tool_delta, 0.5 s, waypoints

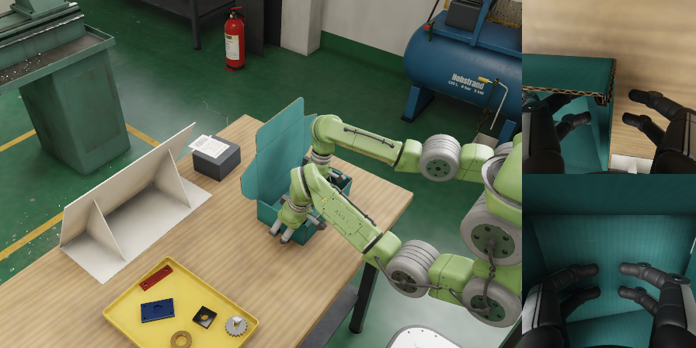R 160 1014 996, -11 99 -13, -60 -17 -78, 24, tips 18 -20 130, 18 20 131, -18 20 130, -18 -20 130. L 81 992 854, -13 96 23, -62 11 -78, 57, tips 18 32 131, 18 -41 141, -18 -32 131, -18 27 130. Base. Camera 1018, 0 67 74, 100 0 0

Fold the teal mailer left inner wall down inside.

R501499506500501500503t500498502i500500499m500500500r500495503 L501503502494500501496t500497500i500501500m500500500r500491500 B500500500
